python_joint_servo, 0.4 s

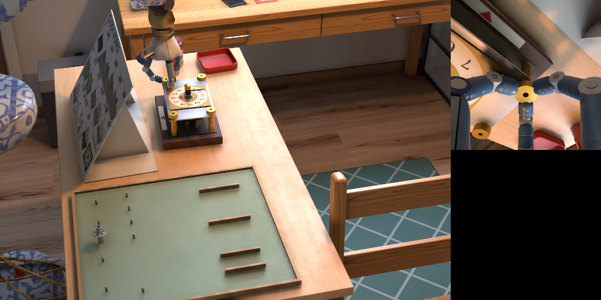R joints 1 53 27 83 -28 50 -66, 584 152 85, 0 0 -100, -18 98 0, 18, tips 0 -18 132, 15 9 132, -14 8 132. Torso joints 581. Base. Camera 427 -1663 1183, 14 79 -59, 98 -19 -2
arm.servo_j([0.018, 0.930, 0.473, 1.445, -0.492, 0.881, -1.146])
arm.gripper.move(0.018)
arm.move_thumb(0.000, -0.018, 0.132)
arm.move_index(0.015, 0.009, 0.132)
arm.move_middle(-0.014, 0.008, 0.132)
torso.move(0.581)
base.move(0.000, 0.000, 0.000)

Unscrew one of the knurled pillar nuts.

arm.servo_j([0.124, 0.980, 0.658, 1.450, -0.684, 0.947, -1.937])
arm.gripper.move(0.003)
arm.move_thumb(0.000, -0.011, 0.126)
arm.move_index(0.003, 0.001, 0.124)
arm.move_middle(-0.004, 0.007, 0.127)
